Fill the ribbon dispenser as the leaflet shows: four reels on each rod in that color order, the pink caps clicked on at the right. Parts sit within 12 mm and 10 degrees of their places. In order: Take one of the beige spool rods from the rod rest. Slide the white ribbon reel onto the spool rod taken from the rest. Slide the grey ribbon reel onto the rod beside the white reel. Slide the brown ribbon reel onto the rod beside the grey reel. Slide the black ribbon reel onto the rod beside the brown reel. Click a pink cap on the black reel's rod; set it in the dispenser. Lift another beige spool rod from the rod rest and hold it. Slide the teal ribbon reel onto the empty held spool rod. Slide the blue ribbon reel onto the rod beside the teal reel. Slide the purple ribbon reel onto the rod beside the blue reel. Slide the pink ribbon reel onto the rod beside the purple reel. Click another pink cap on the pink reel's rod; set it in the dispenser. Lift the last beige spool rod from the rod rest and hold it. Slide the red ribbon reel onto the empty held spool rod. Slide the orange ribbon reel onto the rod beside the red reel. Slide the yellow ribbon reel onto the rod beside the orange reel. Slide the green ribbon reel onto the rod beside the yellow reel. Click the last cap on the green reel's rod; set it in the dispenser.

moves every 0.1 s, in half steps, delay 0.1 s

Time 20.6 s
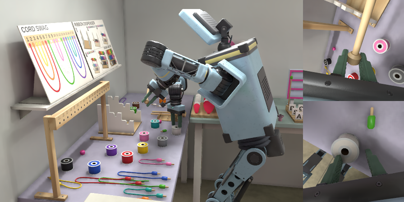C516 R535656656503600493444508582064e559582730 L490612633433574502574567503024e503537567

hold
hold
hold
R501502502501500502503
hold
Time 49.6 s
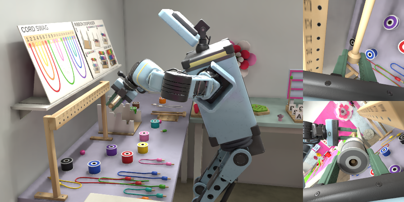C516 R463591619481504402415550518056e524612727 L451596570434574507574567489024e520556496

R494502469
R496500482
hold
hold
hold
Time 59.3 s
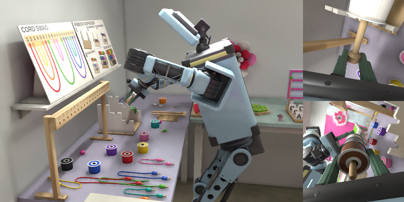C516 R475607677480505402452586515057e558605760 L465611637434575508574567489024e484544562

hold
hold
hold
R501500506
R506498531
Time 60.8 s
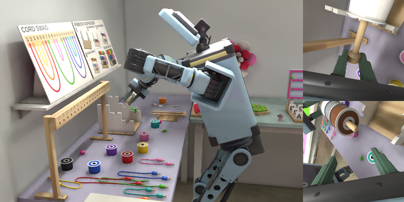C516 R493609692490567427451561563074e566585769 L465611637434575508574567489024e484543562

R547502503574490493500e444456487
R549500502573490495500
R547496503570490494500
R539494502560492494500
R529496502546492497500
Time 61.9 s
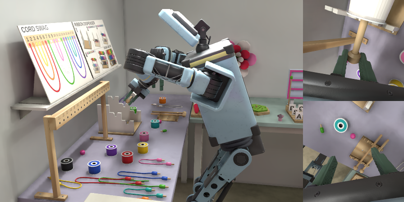C516 R509608693499600500445499583074e543571761 L465611637434575508574567489024e484544562

B501506503
B501510506
B502515508
B502519510
B502523512
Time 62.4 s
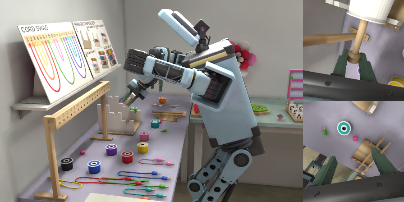C516 R506608688500600500443500582074e540571756 L464611631434575507574567490024e484544556

B503526515
B504528516
B504531517
B503534518
B503535520
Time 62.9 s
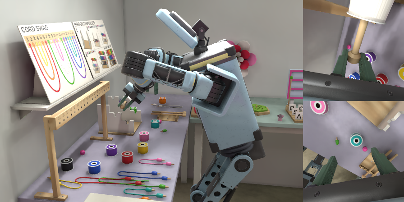C516 R498608670500600500439500579074e528571739 L459611610433575503574567494024e483544537

B504536521
B504537521
B504538521
B504538520
B504537520
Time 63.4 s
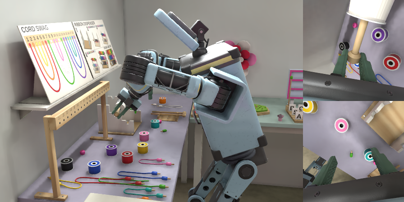C516 R490608643500600500433500574074e514571715 L455611581433575498575567500024e485544509

B504535520
B504534519
B504532518
B503529516
B503526515
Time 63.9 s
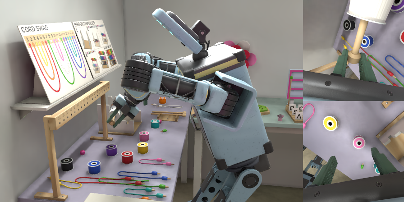C516 R483608617500600500428500569074e502571691 L453611552434575493574567505024e488544484

B503523513
B502520511
B502516508
B501512506
B501507504
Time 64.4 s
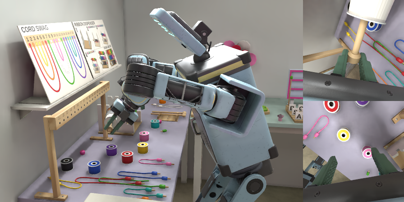C516 R480608601500600500424500566074e495571675 L453611534434575490574567509024e491544468

hold
hold
hold
hold
hold
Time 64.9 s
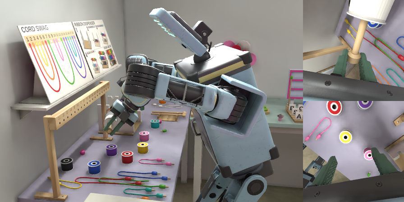C516 R479608599500600500424500565074e494571673 L453611532434575490574567509024e492544465

hold
hold
hold
R476518476493506510508 L502500474
R450538452486514519500 L504500446
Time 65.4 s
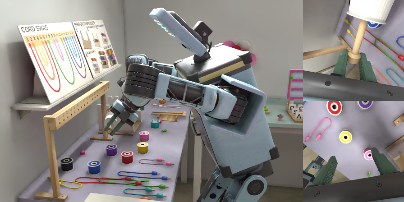C516 R479608598499600499424499565075e494571673 L453611532434574490574567509024e492544465

R431552432484520525500 L506500420
R418560421480522531500 L508498402e549502408
R412564417477522532500 L508498394e562506402
R412562419477524534500 L508498394e572510401
R412562419477524534500 L508500398e578516406
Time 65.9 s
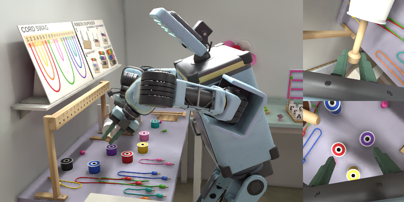C516 R458624579472595485439495579082e488580664 L455611508434574490574567509024e503545444

R412560421477524534500 L507500406e576518422
R410558425477524534500 L506500426
R405554430477522532500 L504498448
R396550444480520531500 L502498472
R387542457482518529500e492540445
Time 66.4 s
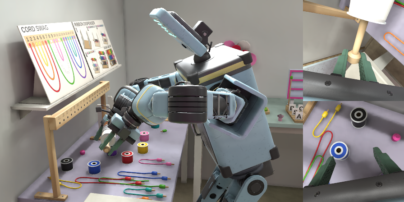C516 R430640558440576477461497592082e482598646 L457611487434574490574567509024e522550424

R383528483486514521500e493520457
R385518505491510513500e494508469
R409524509495504508500e496508472
R440536501498502506500e498514472 L500502500502500500500
R470524498
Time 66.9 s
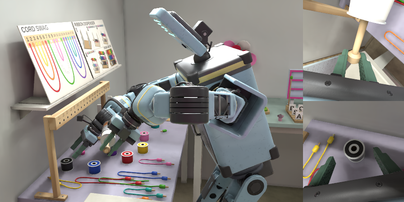C516 R405647556430568477468500595082e481601637 L456611487434574490574567509024e522550424

hold
hold
R500500500
R498506498
R487524491
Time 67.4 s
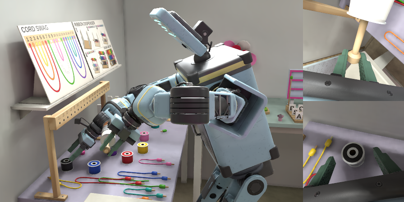C516 R403649556429567477469500595082e481602635 L456611487434574490574567510024e522550424

R475544484
R473552486
R475546490500500500460
R484526495500500500460
R496510498500500500460
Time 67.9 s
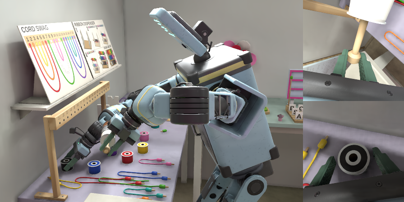C516 R397660553429567477469500595072e481607627 L456611487434574490574567510024e522550424

R500502502500500500460
R500500502500500500490
R500500502500500500490
R504496500500500500490
R516474505
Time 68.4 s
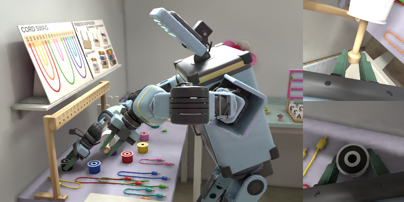C516 R397661553429567477468500595057e481607626 L456611487434574490574567510024e522550424

R531446510
R547430514496502498500e498472554
R559430515491504491500
R581442512475510480500
R604458510462518469500
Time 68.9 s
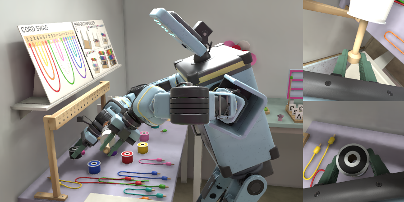C516 R409646556432568474471507595057e481602637 L456611487434574490574567510024e522550424

R618470509453522462500e533516567
R620474507447524460500e539520567
R610470507445526458500e541522561
R596460505445526456500e544520558
R576444508445526456500e540510553
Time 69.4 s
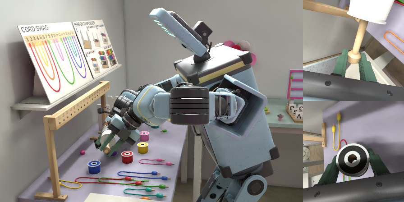C516 R442635558452573451507559580057e493607658 L456611487434574490574567510024e522550424

R560430509445526458500e538502549
R541414509443524457500e533496545
R523402512443524457500e525490540
R507392515443526455500e520486532
R497382514445526458500e512484523
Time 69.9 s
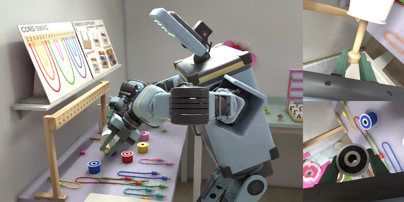C516 R451615562463559428547578541057e500607668 L456611487434575490574567510024e522550424

R495388508451522462500e505488512
R496404496456518469500e496496500
R500430476471512480500
R505462462487506489500
R504484470
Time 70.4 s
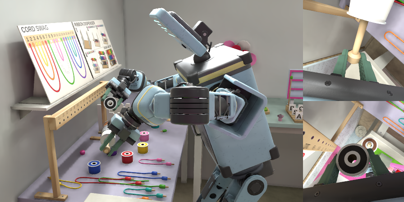C516 R451589560465540415572569503057e500604669 L456611487434574490574567510024e522550424

R503494488498502500500
hold
hold
R500518502506504500500
R498536502512506501500 L500500500
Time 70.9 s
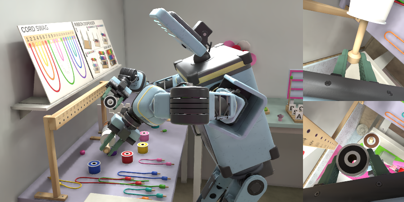C516 R452588557464540416573569501057e497605666 L456611487434574490574567510024e522550424

R498550500518510501500
R500556494520512502500
R501558486520512502500
R502550478518510501500
R502536470512508501500
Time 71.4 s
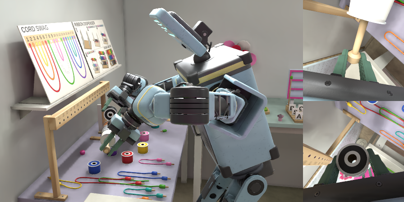C516 R451603555456552427572569506057e496608663 L456611487434574490574567510024e522550424

R503524466508506501500e481508464
R502514468
R500504472
R500500474
R502500470
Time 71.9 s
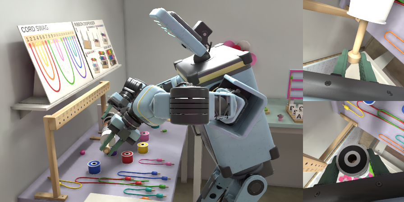C516 R452607547453556432572569507057e492610654 L456611487434574490574567510024e522550424

R503502460
R504502452
R502500450e482500452
R502500452e483498457
R503500460
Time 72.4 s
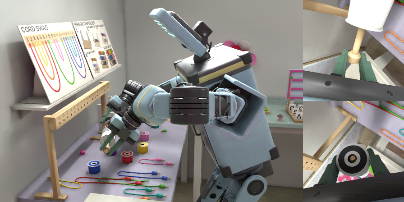C516 R453608535453556432572569507057e488612643 L456611487434574490574567510024e522550424

R502502470
R501500486
R500498496
hold
hold
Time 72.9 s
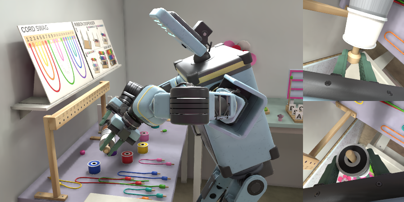C516 R453608530453556432572569507057e486612637 L456611487434574491574567510024e522550424

R500500500500500500517
hold
hold
hold
R500500506
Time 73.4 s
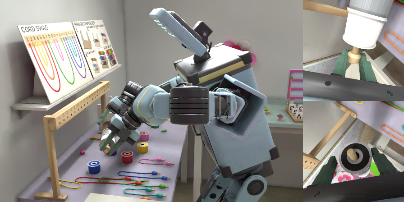C516 R453608530453556432572569507074e486612637 L456611487434574490574567510024e522550424

R499500534
R497498566
R496498578e524488576
R497498570
R499498540
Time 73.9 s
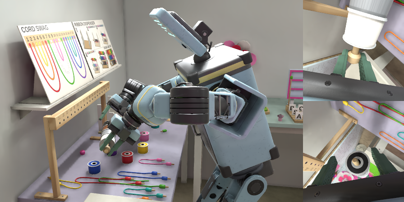C516 R452607544453556432572569507074e490611648 L456611487434574490574567510024e522550424

hold
hold
hold
hold
B499498497
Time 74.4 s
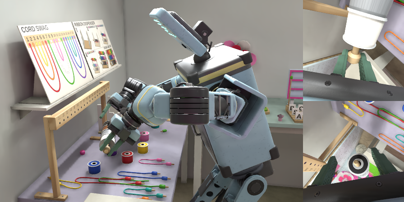C516 R452607547453556432572569507074e492610653 L456611487434574490574567510024e522550424

B498494491
R500500502 B498490485
B497486478
B495482472
B494478467
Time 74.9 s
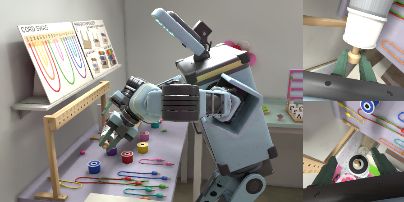C516 R452607558450556434573569503074e497610660 L454611498434575494574567506024e517550430

B493475463
B492473458
B491470453
B490468450
B489466447
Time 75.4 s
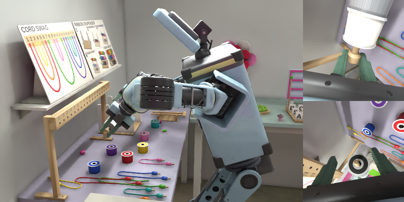C516 R458607592440556443572569492074e517610685 L450611533433575505574567494024e503550454

B489465445
B489464443
B489463442
B488462442
B488463443
